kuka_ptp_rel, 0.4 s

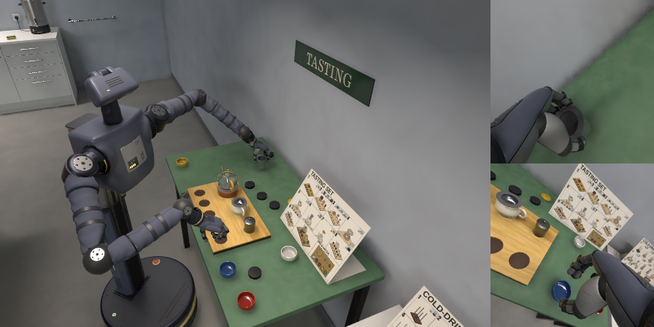R joints 56 40 -69 113 48 -64 30, 503 -66 174, 0 0 -100, 77 64 0, 44, tips 15 17 124, 24 76 125, 6 76 125, -10 40 66, -21 39 59. L joints 59 86 -99 77 55 -23 63, 428 677 69, 0 -1 -100, -77 -63 0, 51, tips 15 -14 124, 21 -78 125, 4 -81 125, -13 -77 122, -28 -77 109. Torso joints 781. Base. Camera 994 -901 1186, -32 76 -56, 92 39 0

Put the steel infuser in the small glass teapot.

R: PTP_REL {A1 0.04, A2 -0.12, A3 -0.02, A4 -0.18, A5 0.04, A6 -0.01, A7 -0.06}
L: PTP_REL {A1 1.39, A2 2.06, A3 1.68, A4 2.26, A5 2.39, A6 -2.62, A7 -3.53}
L: GRIP(35.2)
L: SET_thumb({thumb_x 0.1, thumb_y -1.1, thumb_z 0.3})
L: SET_index({index_x 0.0, index_y 1.2, index_z 0.0})
L: SET_middle({middle_x 0.0, middle_y 1.1, middle_z 0.0})
